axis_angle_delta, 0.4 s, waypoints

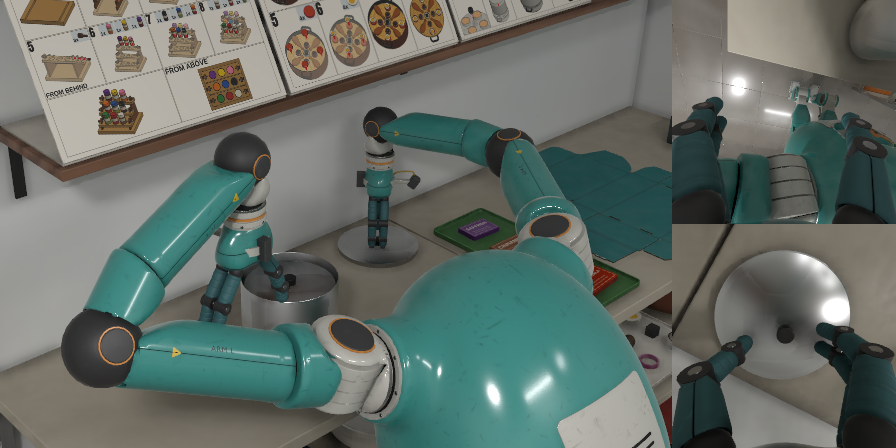R 632 -383 36, -5 5 -100, -70 71 7, 70, tips 0 -44 146, 12 43 147, -12 43 147. L 245 264 296, 0 0 -100, 17 -99 0, 126, tips 0 75 145, 12 -74 147, -12 -74 147. Base. Camera -752 1033 1110, 64 -60 -47, -68 -73 1

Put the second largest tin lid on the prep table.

right position: -1.5 0.8 3.4; gripper: 7.0; thumb: 0.0 -0.1 0.0; index: 0.0 0.0 0.0; middle: 0.0 0.1 0.0
left position: 0.0 0.0 0.0
base: 0.0 0.0 0.0
